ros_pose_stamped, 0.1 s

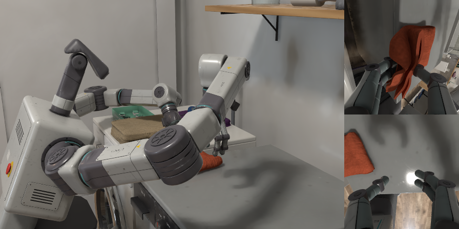R 561 -269 141, 0 0 -100, 0 -100 0, 55, tips 0 -36 145, 12 36 146, -12 36 147. L 589 18 33, 1 -68 -73, 1 -73 68, 15, tips 0 23 147, 12 -9 147, -12 -8 147. Camera -7 -1327 578, 37 89 -27, 92 -39 -2
right_pose: {position: {x: 0.5606, y: -0.2690, z: 0.1413}, orientation: {x: 1.000, y: 0.000, z: -0.002, w: 0.001}}
right_gripper: {position: 0.0551}
right_thumb: {thumb_x: 0.0000, thumb_y: -0.0364, thumb_z: 0.1455}
right_index: {index_x: 0.0115, index_y: 0.0359, index_z: 0.1462}
right_middle: {middle_x: -0.0115, middle_y: 0.0358, middle_z: 0.1471}
left_pose: {position: {x: 0.5889, y: 0.0177, z: 0.0330}, orientation: {x: 0.930, y: 0.004, z: 0.002, w: 0.368}}
left_gripper: {position: 0.0146}
left_thumb: {thumb_x: 0.0000, thumb_y: 0.0230, thumb_z: 0.1466}
left_index: {index_x: 0.0115, index_y: -0.0092, index_z: 0.1472}
left_middle: {middle_x: -0.0115, middle_y: -0.0083, middle_z: 0.1470}

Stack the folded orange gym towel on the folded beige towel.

right_pose: {position: {x: 0.5604, y: -0.2689, z: 0.1415}, orientation: {x: 1.000, y: 0.000, z: -0.002, w: 0.002}}
right_gripper: {position: 0.0548}
right_thumb: {thumb_x: 0.0000, thumb_y: -0.0361, thumb_z: 0.1454}
right_middle: {middle_x: -0.0115, middle_y: 0.0358, middle_z: 0.1474}
left_pose: {position: {x: 0.5884, y: 0.0223, z: 0.0698}, orientation: {x: 0.916, y: 0.004, z: 0.001, w: 0.402}}
left_gripper: {position: 0.0000}
left_thumb: {thumb_x: 0.0000, thumb_y: 0.0192, thumb_z: 0.1453}
left_index: {index_x: 0.0115, index_y: -0.0027, index_z: 0.1467}
left_middle: {middle_x: -0.0115, middle_y: -0.0024, middle_z: 0.1466}
